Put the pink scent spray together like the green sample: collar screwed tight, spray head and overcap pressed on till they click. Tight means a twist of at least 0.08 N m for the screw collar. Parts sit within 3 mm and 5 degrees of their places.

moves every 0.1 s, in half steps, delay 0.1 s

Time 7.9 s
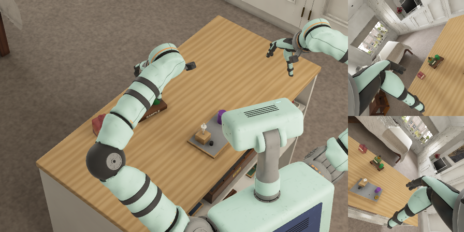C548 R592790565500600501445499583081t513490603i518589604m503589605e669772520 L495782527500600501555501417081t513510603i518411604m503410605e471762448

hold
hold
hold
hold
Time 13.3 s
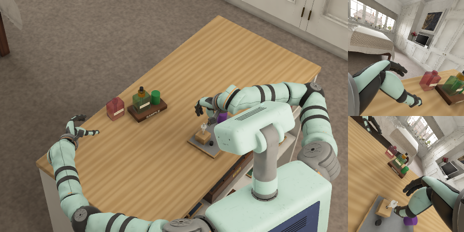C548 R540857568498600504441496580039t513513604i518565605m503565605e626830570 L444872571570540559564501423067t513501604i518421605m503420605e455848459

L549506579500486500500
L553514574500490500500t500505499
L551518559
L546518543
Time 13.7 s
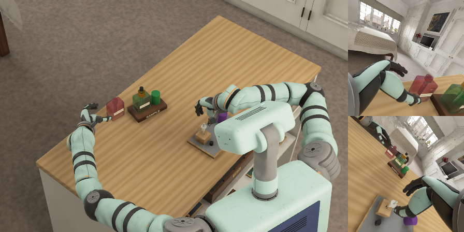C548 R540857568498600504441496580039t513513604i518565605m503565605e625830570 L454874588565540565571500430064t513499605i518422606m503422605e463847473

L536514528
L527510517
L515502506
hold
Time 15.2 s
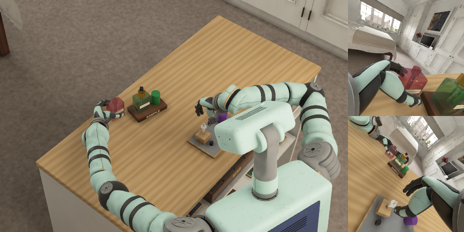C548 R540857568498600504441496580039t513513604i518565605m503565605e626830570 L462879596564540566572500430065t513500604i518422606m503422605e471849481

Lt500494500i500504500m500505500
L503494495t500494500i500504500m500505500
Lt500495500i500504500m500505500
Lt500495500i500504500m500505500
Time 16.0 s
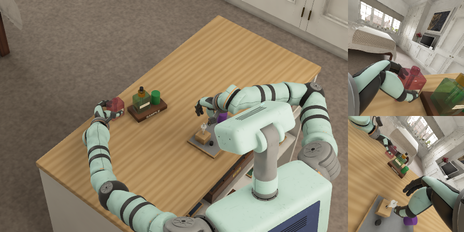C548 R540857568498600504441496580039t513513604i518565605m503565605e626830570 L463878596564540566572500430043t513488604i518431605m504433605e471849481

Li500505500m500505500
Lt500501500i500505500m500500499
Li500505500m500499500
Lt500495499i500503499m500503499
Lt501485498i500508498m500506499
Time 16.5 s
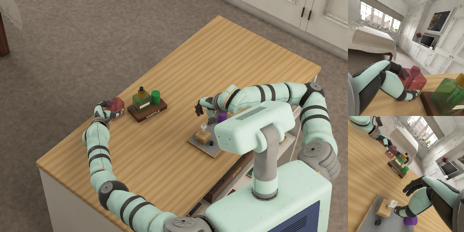C548 R540857568498600504441496580039t513513604i518565605m503565605e626830570 L463878596564540566572500430039t513487604i518437606m504435605e471849481

Lt501477495i500514497m500509498
Lt502477495i499515497
Lt502477494i499516496m500510497
Rt500503500i500497500m500498500 L502492494m500510498
Rt500504500m500499500 L501482491m500509498
Rt501515498i500490499m500495499 L501470488e478480489
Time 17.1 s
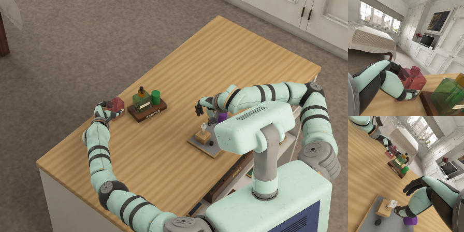C548 R540857568498600504441496580037t513514604i518564605m503564605e626830570 L463878596564540565572500430035t512485604i517438605m503437605e470848480

Rt500500501i500499500m500500501 L504460473502500501500
Rt501512497i500491498m500495499 L510460455
Rt499495501i500503501m500499501 L523470437500504500500
R502496497m500499500 L537486424500508500500
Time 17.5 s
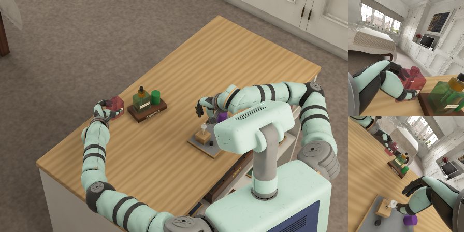C548 R540857568498600504441496580023t514523603i518557604m503561605e626830570 L463872589564540566572501430035t512485604i517438605m503437605e458838470

Ri500505501 L552492417500510500500
L560492415500512500500
L570492420500512500500e479452458
L576494424498512499500e486462465
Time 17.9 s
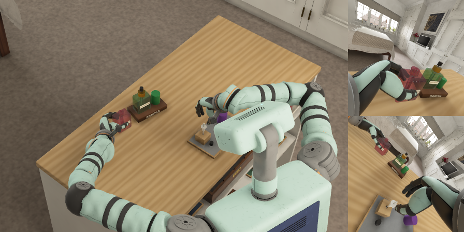C548 R540857568498600504441496580031t513518604i518561605m503561605e626830570 L471871573567540563568501427035t512485604i517438605m503437605e451825462

L579496431500514500500e492468477
L583496436500514500500e496476485
L583494439500514500500
L582494441500514500500
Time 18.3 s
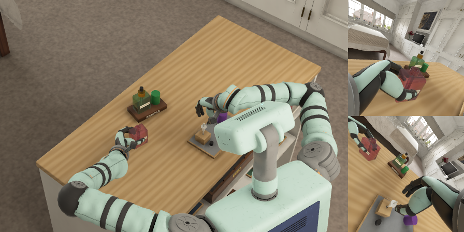C548 R540857568498600504441496580032t513517604i518562605m503561605e626830570 L487872557572540557562500422035t512485604i517438605m503437605e449816456

L578498445500512500500
R501498498 L568500453
R501512498502498501500 L549514466500504500500
R501528498 L531526480
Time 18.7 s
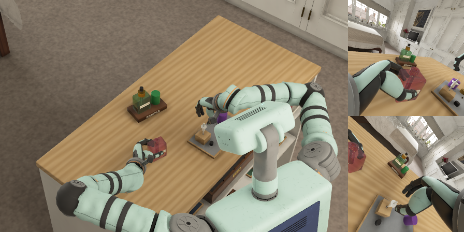C548 R540857568498600504441496580032t513517604i518562605m503561605e626830570 L503872545575540552557500418035t512485604i517438605m503437605e448813454

R498534499 L516524492
R498534499 L505514496
R500526497 L502506497
R502516497 L501504498
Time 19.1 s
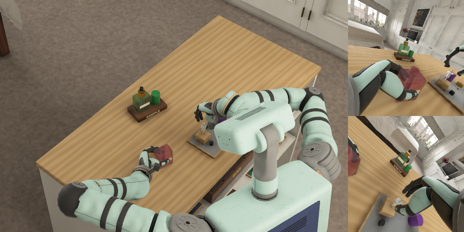C548 R539865568498600504440495580032t513517604i518562605m503561605e626835569 L506878542576540552556500417034t512485604i517438605m503437605e448817456

R502506497
hold
L501500498
hold
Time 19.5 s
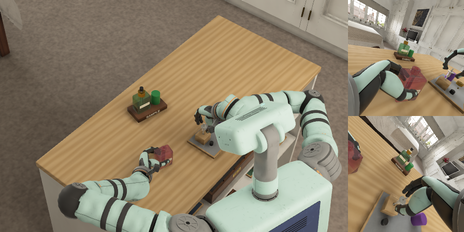C548 R539867568498600505440495580032t513517604i518562605m503561605e627837569 L506878542576540551556500417034t513485604i517438605m503437605e449818456

Rt500503500i500497500m500498500
R501498498t500506500i500495500m500495500
R501500498i500495500
Rt500505500i500495500m500495500
Rt500504500i500495500m500495500
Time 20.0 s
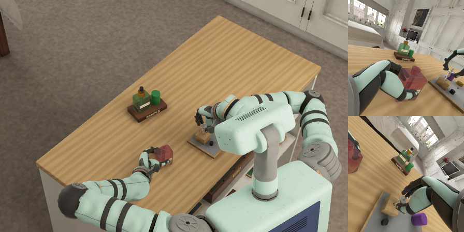C548 R540868568498600505440495580022t513522604i518557605m504557605e627837569 L506878542576540551556500417034t513485604i517438605m503437605e448818456

Rt500504500i500496500
Rt500503499i500497499m500499499
Rt500504499i500497499m500499499
Rt500504499m500498500
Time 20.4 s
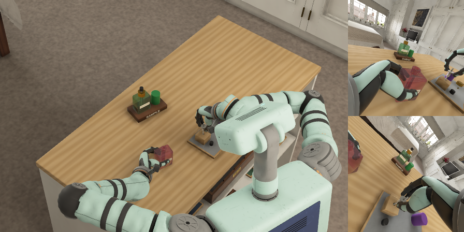C548 R540868568498600505440495580015t513525604i518553605m503554605e627837569 L506878542576540551556500417034t513485604i517438605m503437605e448818456

Rm500498500
Li500514497
R501494498
R501486498
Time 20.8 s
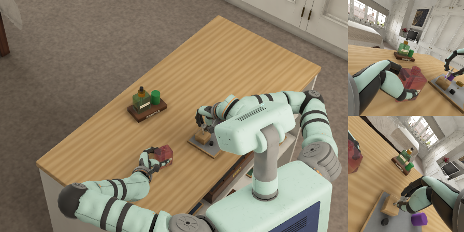C548 R540868568498600505440495580015t513526604i518552605m503553605e627837569 L506878542576540551556500417034t513485604i518438605m503437605e448818456

R501478498
R501470498
R501462498
R501456498
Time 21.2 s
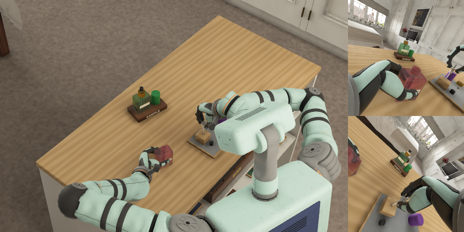C548 R540862568498600505440495580015t513526604i518552605m503553605e626833569 L506878542576540551556500417034t513485604i518438605m503437605e448818456

R500454497
R493458493501496498500
R482462484500490497500
R462468468498482499500
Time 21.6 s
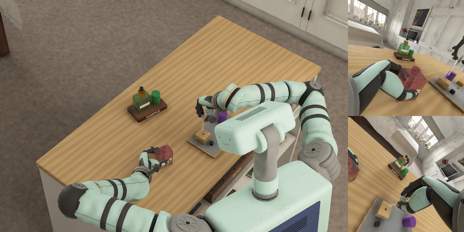C548 R537853566499600505437496578015t513526604i518552605m503553605e623827570 L506878542576540551556500417034t513485604i518438605m503437605e448818456

R443476452500476500500
R433478442500472500500
R430478440499470502500e424510490
R428476439499470502500e422512486
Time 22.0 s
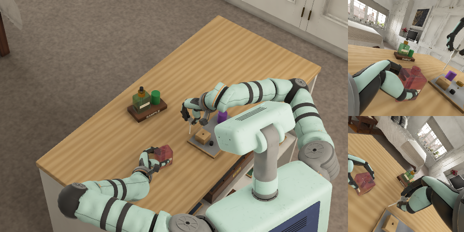C548 R523848555498600504423496563015t513526604i518552605m503553605e608827570 L506878542576540551556500417034t513485604i518438605m503437605e449818456

R431478438500472500500e422506481
R439484444500474500500
R449488454500478503500
R466500468500484503500 Lt500477494
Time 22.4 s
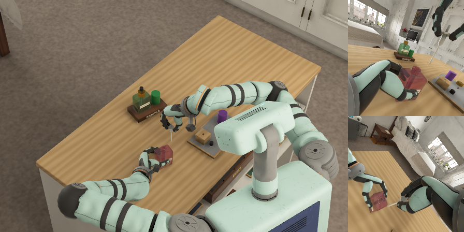C548 R510845545498600503413497548014t513526604i518552605m503553605e595826567 L506879542576540551556500417034t513485604i518438605m503437605e449818456

R480510480499490502500
R491508491499494502500
hold
hold
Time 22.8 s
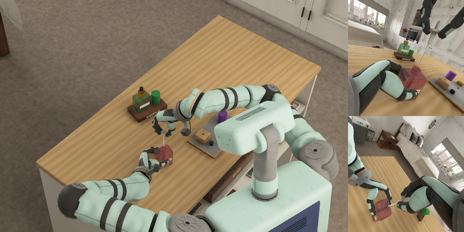C548 R505847541497600503409496542014t513526604i518552605m503553605e590829565 L506878542576540551556500417034t513485604i518438605m503437605e449818456

R504500498502500504500
R506502499504500505500
R504504501503500502500
R503508500
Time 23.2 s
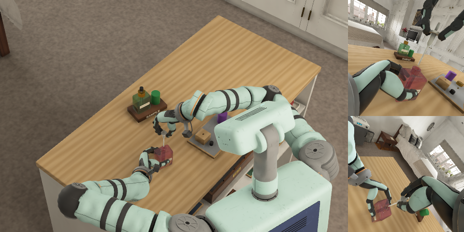C548 R506848542495600505410494542014t513526604i518552605m503553605e591830565 L506878542576540551556500417034t513485604i518438605m503437605e449818456

R501514498
R501520498
R502528497
R502534497
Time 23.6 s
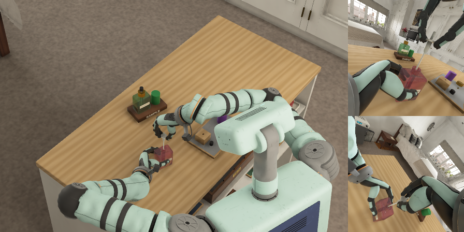C548 R506852541495600505409494542014t513526604i518552605m503553605e591832565 L506878542576540551556500417034t513485604i518438605m503437605e449818456

R503538500
R503538500
R501532498
R501526498
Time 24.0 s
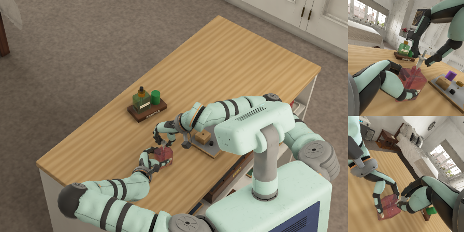C548 R506861541495600505409494542014t513526604i518552605m503553605e593838564 L506878542576540551556500417034t513485604i518438605m503437605e449818456

R501518498
R501510498
R503504500
R503500500 Lm501509497
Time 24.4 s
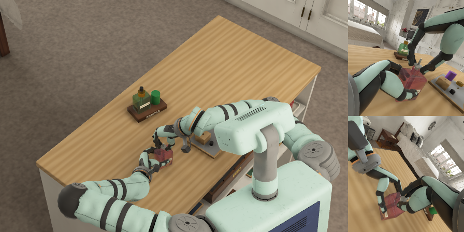C548 R506865541495600505409494542014t513526604i518552605m503553605e593842564 L506878542576540551556500417034t513485604i518438605m503437605e449818456

hold
hold
Rt500503499i500499500
Rt500501500m500499500
R503494500t500499500i500501500m500501500
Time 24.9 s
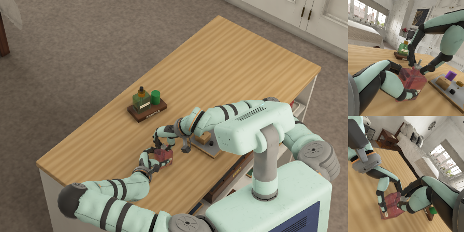C548 R506865541495600505409494542014t513526604i518552605m503553605e593842564 L506879542576540551556500417034t513485604i518438605m504437605e449818456

R503492500t500498500m500502500
R501482498t500498500i500502500m500502500
R506470502500502500500t500497500i500503500m500503500
R524466515500510500500t500494500i500507500m500506500
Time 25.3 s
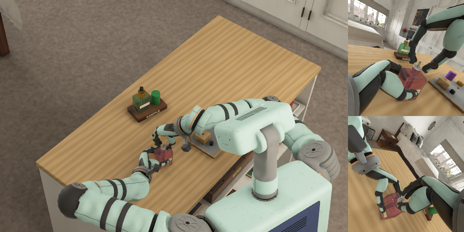C548 R506862542495600505410494543019t513523604i518554605m503556605e593840564 L506879542576540551556500417034t513485604i518438605m504437605e449818456

R545470530500516500500t500492500i500509500m500508500e533484516
R566488545498522499500e558494519
R581506558497526498500e579498520
R588512563497528498500e589500517
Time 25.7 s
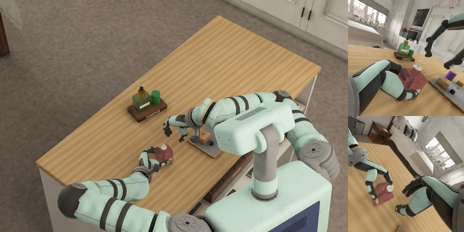C548 R520859551496600505418494556034t512516604i518563605m503563605e606837568 L506879542576540551556500417034t513485604i518438605m504437605e449818456

R589514564498528496500
R589514564500528497500
R589514561500528497500
R589514561497528498500
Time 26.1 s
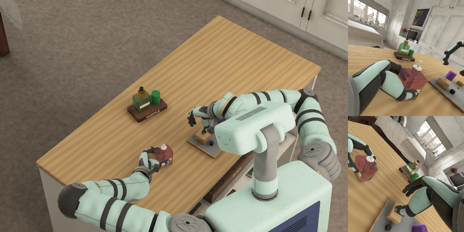C548 R537862563498600504429496571035t512515604i518563605m503564605e622836569 L506879542576540551556500417034t513485604i518438605m504437605e448818456

R591514565497528498500
R591516565498528499500
R586516562498528499500e581490477
R580516557498526496500
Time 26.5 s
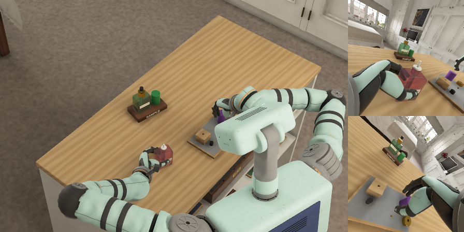C548 R557866576499600502446498584035t512515604i518563605m503564605e643833565 L506879542576540551556500417034t513485604i518438605m504437605e448818456

R570518550500522497500
R546526533500516500500
R522530513498510499500
R509518504
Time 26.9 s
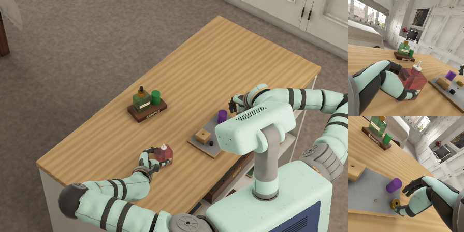C548 R570872585500600500459499591035t512515604i518563605m503564605e656831560 L506879542576540551556500417034t513485604i518438605m504437605e448818456

hold
hold
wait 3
R497498498
hold
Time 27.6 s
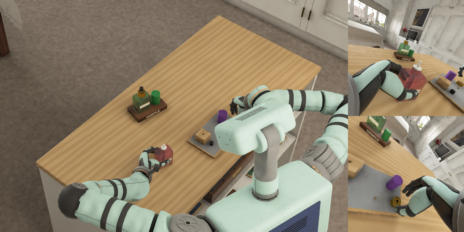C548 R571873586501600500460500592035t512515604i518563605m503564605e656832560 L506879542576540551556500417034t513485604i518438605m504437605e449818456

hold
hold
R501508498502500501500
R502522501
